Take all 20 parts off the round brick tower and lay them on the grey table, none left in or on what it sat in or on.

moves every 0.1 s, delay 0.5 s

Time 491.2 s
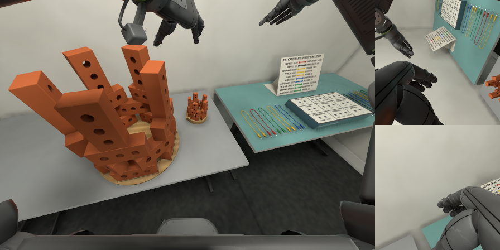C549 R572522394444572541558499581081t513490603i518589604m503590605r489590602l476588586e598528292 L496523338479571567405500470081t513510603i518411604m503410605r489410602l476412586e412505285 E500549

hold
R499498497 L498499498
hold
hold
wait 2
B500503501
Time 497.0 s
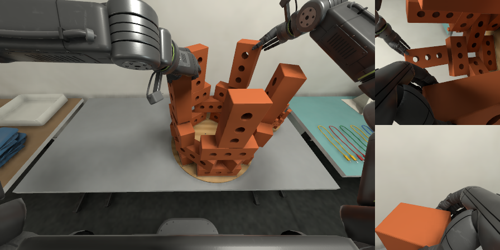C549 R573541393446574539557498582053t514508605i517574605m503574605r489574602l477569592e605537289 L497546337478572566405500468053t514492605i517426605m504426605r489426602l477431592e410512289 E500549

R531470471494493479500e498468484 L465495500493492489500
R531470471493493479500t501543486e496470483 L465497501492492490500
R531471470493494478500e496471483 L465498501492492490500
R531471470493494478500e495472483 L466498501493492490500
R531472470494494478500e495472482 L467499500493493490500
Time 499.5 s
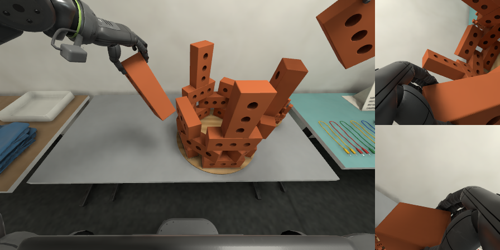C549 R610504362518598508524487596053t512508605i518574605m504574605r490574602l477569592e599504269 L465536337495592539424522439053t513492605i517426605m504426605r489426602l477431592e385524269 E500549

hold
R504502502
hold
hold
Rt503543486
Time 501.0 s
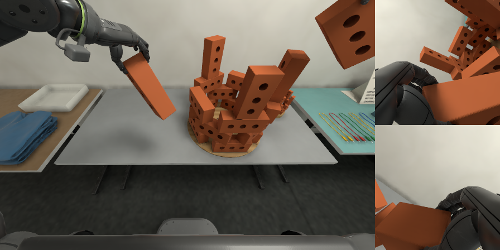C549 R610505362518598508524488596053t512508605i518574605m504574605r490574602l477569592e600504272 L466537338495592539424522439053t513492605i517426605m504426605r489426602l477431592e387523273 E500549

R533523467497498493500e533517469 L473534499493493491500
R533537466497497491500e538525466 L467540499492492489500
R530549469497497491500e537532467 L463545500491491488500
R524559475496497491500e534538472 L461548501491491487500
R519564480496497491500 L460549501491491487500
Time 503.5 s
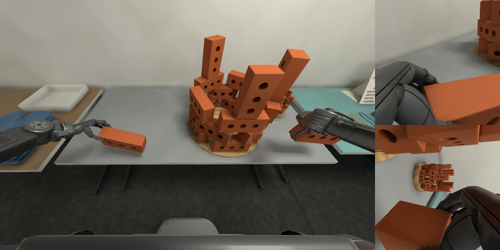C549 R635610340567574498503500600053t512508605i518574605m504574605r490574602l477569592e629550251 L403618340557582501484512402053t514492605i518427605m503426605r490427602l477431592e373555251 E500549

R500541499 L497532498498497497500t501457486e510528507
R500530499 L500525498499498499500
R501521498 L501517498
R500512498 L501510498
R500505499
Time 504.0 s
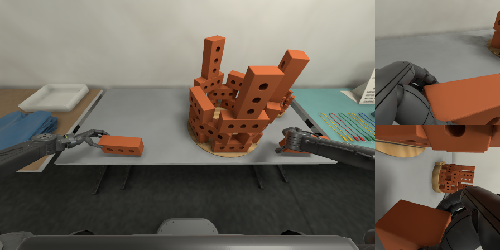C549 R635637339571570498501502600053t514508605i518574605m503574605r490574602l477569592e625559262 L394637341569572499496502400053t514492605i518427605m503426605r490427602l477431592e377571257 E500549

L500501499
hold
hold
Rt501530494i500483499m500490499r500495500 Lt500470494i499517499m500509499r500504500
R501500499t500507500i500496500m500498500r500499500 L501499500t500493500i500504500m500502500r500501500
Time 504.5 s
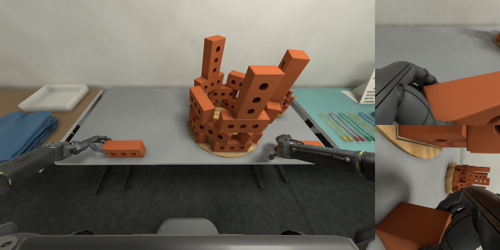C549 R635647339571570498501501600053t513508605i518574605m503574605r490574602l477569592e623563266 L393646341571571499498501400053t513493605i518427605m503426605r490426602l477431592e379576259 E500549

R501499499t500499500i500501500m500501500r500501500l500501500 Lt500501500i500499500m500499500r500499500l500499500e501503498
R501498499t500499500i500502500m500501500r500502500l500502500 L501497499t500501500i500498500m500498500r500498500l500498500
R501495498t500499500i500502500m500502500r500502500l500503500 L501490499t500501500i500498500m500498500r500497500
R500490498t500499500i500502500m500503500r500503500l500503500 L501480499t500503499i500496500m500496500r500495500l500497500e495494491
R500481499t500493499i500506500m500507500r500507500l500507499 L501465499t500509499i500492500m500492500r500492500l500492498e491487487
R500474499t500492499i500507500m500507500r500507500l500507498 L503452499t499512499i500488499m500487500r500489500l500488496e489481482
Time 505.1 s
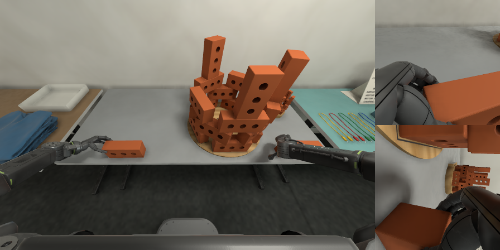C549 R635648340571570498501501600055t512506605i517574605m503574606r489574602l477569592e623563267 L393646341570571499499501400055t514494605i518426605m504426606r490426602l477431592e380577259 E500549

R501467499500499500500t500490500i500511499m501511500r500510500l500510496 L514445499t499514499i500490499l500486494
R500463499500497500500t500489499l501508496 L528445500t499509499r500493500
R500458499500493500500r500506500 L544451501t500504500
R500455499501490500500 L553457502l500498499
R500452499501488500500l499506497 L559462502t500499500
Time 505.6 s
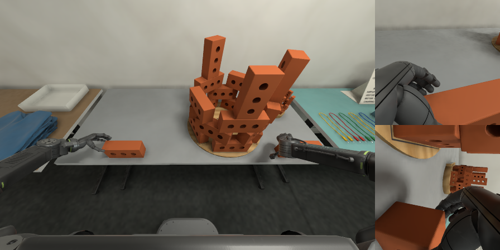C549 R635644339571570498501502600066t512502604i517580605m503580606r489580602l476575591e624561265 L394639341570571499499500400069t514501604i518419605m504419606r490419602l476425591e378575255 E500549

R500451498501487500500 L560463502i499500500l500499500
R500450498500486500500 L560464502
R500451499500486500500l499502499 L561464502
R500450500500486500500 L561464502
R499450501500486500500 L561464502
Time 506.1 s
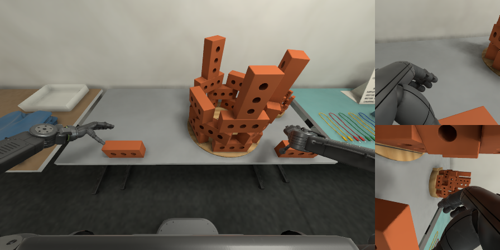C549 R635625340571570506491501600081t512489603i517589604m504589606r489590602l478583588e628555252 L411617342570572499499500400081t513511603i518411604m504411606r490410602l476412586e373562249 E500549

R499450501500486500500 L560465502
R498450501501486500500 L560465502
R498450501501486500500 L560465502
R498450501501486500500 L560464502e515508538
R497450502500486500500 L560464502500499499500
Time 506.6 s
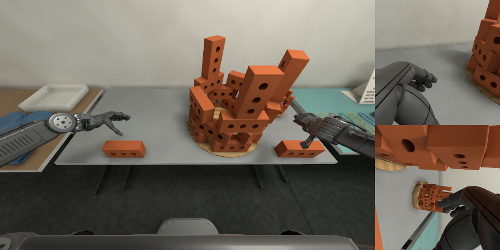C549 R635606340569570518473501596081t512489603i517589604m504589606r489590602l476587586e630553241 L434603343570572499498500400081t513510603i517411604m504411606r490410602l476412586e373561251 E500549

R497451503500486500500 L560464502
R496451504500486500500 L560465502
R495451505500486500500 L559465502
R493450506500486501500 L559464502
R492451507500486501500 L559464502
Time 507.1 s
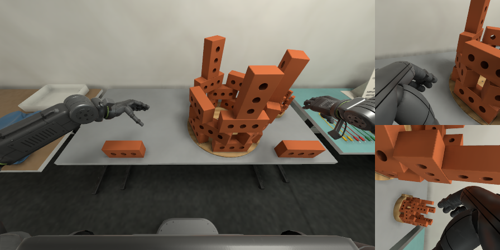C549 R633585341563570533453501589081t512489603i517589604m504589606r489590602l476588586e630553234 L460588344570572499498500400081t513510603i517411604m504411606r490410602l476412586e377565263 E500549

R492451508501486500500 L560464502e544489548
R491452509501486500500 L560465502
R489453511501486500500 L560464501
R486454513500486500500e495482528 L559464501
R484457516500486500500e493479530 L559464501e551467532
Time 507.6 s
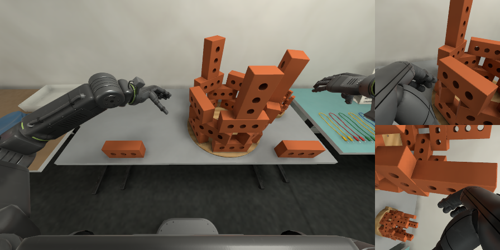C549 R631565344555571545436501577081t512489603i517589604m504589606r489590602l476588586e630551236 L485574345570571499499500400081t513510603i517411604m504411606r490410602l476412586e390567283 E500549

R481459519500486500500 L558465501e551463526
R478464523501486500500 L558465501
R475469526501487500500 L558464501e553457515
R472479529501487500500 L559465501e555457510
R471487531501487500500 L558464502e553451503
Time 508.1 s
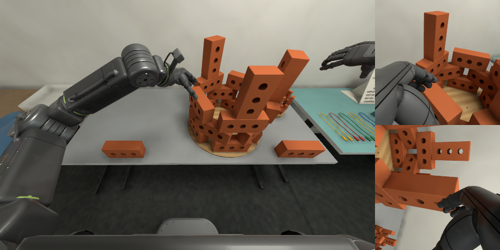C549 R626546349544571555422500562081t512489603i517589604m504589606r489590602l476588586e629547245 L511559346570571499499500400081t513510603i517411604m504411606r490410602l476412586e410561302 E500549

R472494529501488500500 L556465502e555459499
R475499526501489500500 L552467502e555467496
R480502520500491500500 L544472501e547478494
R484504515500493500500 L533479500
R490503509 L519487500
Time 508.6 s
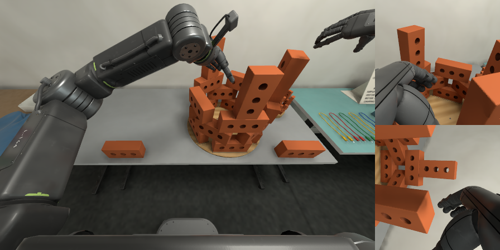C549 R617532361531571563411500545081t512489603i517589604m504589606r489590602l476588586e624537259 L536544347570571499499500400081t513510603i517411604m504411606r490410602l476412586e433544310 E500549

hold
R496499500
hold
hold
hold
